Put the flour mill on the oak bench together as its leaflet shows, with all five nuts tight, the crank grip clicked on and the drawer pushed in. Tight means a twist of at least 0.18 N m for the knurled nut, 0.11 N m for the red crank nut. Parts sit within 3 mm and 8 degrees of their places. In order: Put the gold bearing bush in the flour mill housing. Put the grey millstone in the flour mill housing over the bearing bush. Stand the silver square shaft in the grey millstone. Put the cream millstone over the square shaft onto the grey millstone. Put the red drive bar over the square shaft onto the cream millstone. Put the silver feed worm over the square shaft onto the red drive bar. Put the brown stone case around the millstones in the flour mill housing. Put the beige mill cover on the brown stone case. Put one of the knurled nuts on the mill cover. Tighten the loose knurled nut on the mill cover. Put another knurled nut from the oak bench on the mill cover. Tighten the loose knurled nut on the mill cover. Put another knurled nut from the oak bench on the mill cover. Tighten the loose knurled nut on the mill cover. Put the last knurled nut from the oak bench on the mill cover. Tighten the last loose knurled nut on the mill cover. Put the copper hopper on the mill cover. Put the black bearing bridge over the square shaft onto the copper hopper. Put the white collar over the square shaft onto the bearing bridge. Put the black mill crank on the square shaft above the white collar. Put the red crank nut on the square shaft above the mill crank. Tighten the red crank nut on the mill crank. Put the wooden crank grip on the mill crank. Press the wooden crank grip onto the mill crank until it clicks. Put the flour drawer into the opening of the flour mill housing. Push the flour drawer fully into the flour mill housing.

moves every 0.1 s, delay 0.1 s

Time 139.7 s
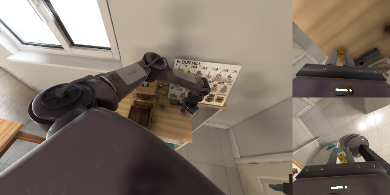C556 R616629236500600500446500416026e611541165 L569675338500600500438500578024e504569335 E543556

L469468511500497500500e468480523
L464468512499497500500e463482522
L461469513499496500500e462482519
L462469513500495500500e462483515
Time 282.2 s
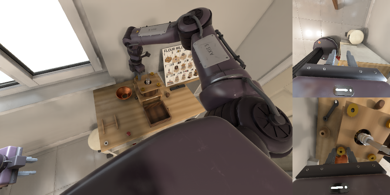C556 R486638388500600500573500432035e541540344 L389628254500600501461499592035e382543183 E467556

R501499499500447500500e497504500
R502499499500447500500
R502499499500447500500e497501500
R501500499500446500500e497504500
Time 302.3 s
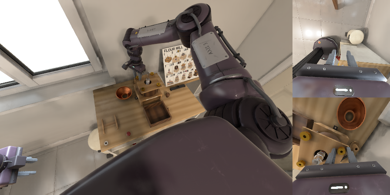C556 R486638388501600501416500554035e539537343 L389628254500600501461499592035e382543183 E467556

R501499499500494500500
hold
hold
R502499499499500500500
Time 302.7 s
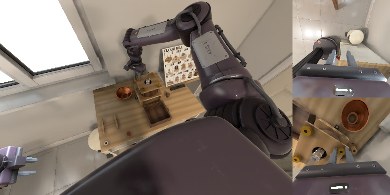C556 R486638388501600501413500550025e539536343 L389628254500600501461499592035e383543182 E467556

hold
R502499499500500500500
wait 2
R502499499500523500500
R502499499500546500500
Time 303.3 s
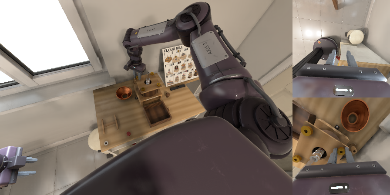C556 R486638388500600500413500549025e539536343 L389628254500600501461499592035e383543182 E467556

R502499499500553500500
R502499499500554500500
R502499499500554500500
R502499499500554500500
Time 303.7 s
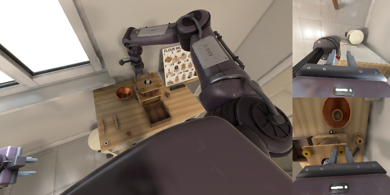C556 R486638388501600500472500596025e541541344 L389628254500600501461499592035e383543182 E467556

R502499499500554500500
R502499499500554500500
R502499499500554500500e496503500
R502499498500553500500
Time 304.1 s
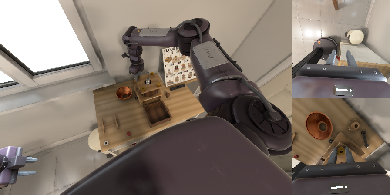C556 R486638388501600500552500585025e542546344 L389628254500600501461499592035e383543182 E467556

R502499498500553500500e497502500
R502499498500554500500e495500499
R502499498500554500500e496500500
R502499498500553500500e496500500
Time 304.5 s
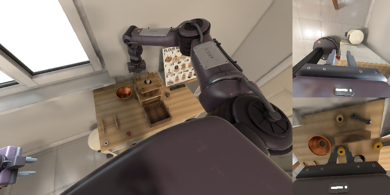C556 R486638388500600500598500519025e542546344 L389628254500600501461499592035e383543182 E467556

R502499499500553500500
R502499499500554500500e496502500
R502499499500554500500
R502499499500554500500e496499500
